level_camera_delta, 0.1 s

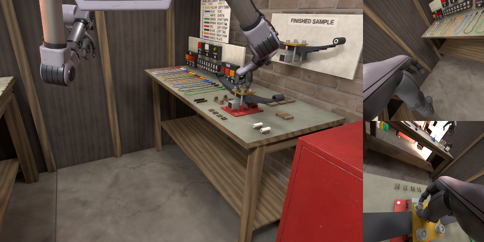R 307 367 1191, 0 100 -1, -99 0 12, 6, tips 15 32 124, 22 62 126, 5 43 74, -11 40 66, -27 37 60. L -450 210 1208, 0 100 0, 0 0 -100, 38, tips 15 -10 115, 24 -82 117, 5 -43 74, -11 -40 66, -27 -38 59. Base. Camera 1353, 0 41 91, 100 1 0

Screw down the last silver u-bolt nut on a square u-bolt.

R500500499499507500494t501506498i500494498m500500497r500500498l500500498 L500500500500500500499t500500500i500500500m500500500r500500500l500500500 B500500500
